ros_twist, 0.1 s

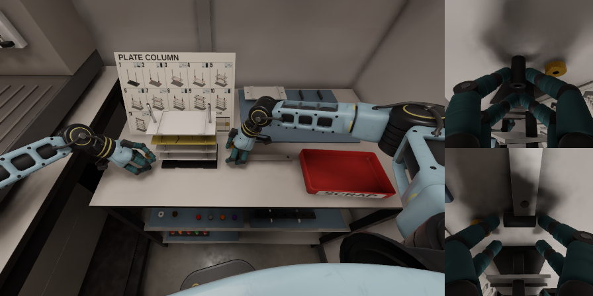R 490 -147 23, 9 33 -94, -97 26 0, 46, tips 19 -31 131, 19 31 131, -19 31 131, -19 -31 131. L 520 147 37, 8 -57 -82, 99 14 0, 12, tips 18 13 131, 19 -15 131, -19 -5 128, -19 7 128. Base. Camera 126 -18 574, 58 -14 -80, -24 -97 0

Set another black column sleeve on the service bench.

right_twist: {linear: {x: 0.000, y: 0.000, z: 0.000}, angular: {x: 0.00, y: 0.00, z: 0.00}}
right_gripper: {position: 0.046}
right_thumb: {thumb_x: 0.000, thumb_y: 0.000, thumb_z: 0.000}
right_index: {index_x: 0.000, index_y: 0.000, index_z: 0.000}
right_middle: {middle_x: 0.000, middle_y: 0.000, middle_z: 0.000}
right_ring: {ring_x: 0.000, ring_y: 0.000, ring_z: 0.000}
left_twist: {linear: {x: 0.000, y: 0.000, z: 0.000}, angular: {x: 0.00, y: 0.00, z: 0.00}}
left_gripper: {position: 0.000}
left_thumb: {thumb_x: 0.000, thumb_y: 0.000, thumb_z: 0.000}
left_index: {index_x: 0.000, index_y: 0.000, index_z: 0.000}
left_middle: {middle_x: 0.000, middle_y: 0.000, middle_z: 0.000}
left_ring: {ring_x: 0.000, ring_y: 0.000, ring_z: 0.000}
cmd_vel: {linear: {x: 0.000, y: 0.000}, angular: {z: 0.00}}
